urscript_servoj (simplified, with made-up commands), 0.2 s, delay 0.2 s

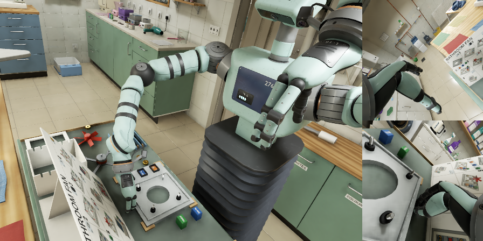R joints 72 38 -93 72 120 -32 -31, 522 -71 875, 0 0 -100, 34 94 0, 9, tips 13 27 105, 18 49 105, 3 49 107. L joints 106 75 -62 90 124 -110 76, 510 268 1368, 0 0 -100, -100 0 0, 81, tips 13 10 103, 18 -89 104, 3 -90 105. Torso joints 336. Base. Camera 797 367 1512, -62 -60 -51, -75 65 14
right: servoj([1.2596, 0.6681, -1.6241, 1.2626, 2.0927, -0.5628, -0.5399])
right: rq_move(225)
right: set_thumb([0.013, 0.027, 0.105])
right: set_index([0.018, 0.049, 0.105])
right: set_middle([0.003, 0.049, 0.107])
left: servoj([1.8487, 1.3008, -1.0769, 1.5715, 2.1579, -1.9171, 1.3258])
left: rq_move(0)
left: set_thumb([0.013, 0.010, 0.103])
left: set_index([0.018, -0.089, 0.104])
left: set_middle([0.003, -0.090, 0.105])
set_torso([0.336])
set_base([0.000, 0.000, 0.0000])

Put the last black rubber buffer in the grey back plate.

right: servoj([1.2599, 0.6686, -1.6248, 1.2635, 2.0921, -0.5632, -0.5385])
right: rq_move(255)
right: set_thumb([0.013, 0.038, 0.102])
right: set_index([0.017, 0.044, 0.104])
right: set_middle([0.003, 0.043, 0.104])
set_base([0.000, 0.000, -0.0001])
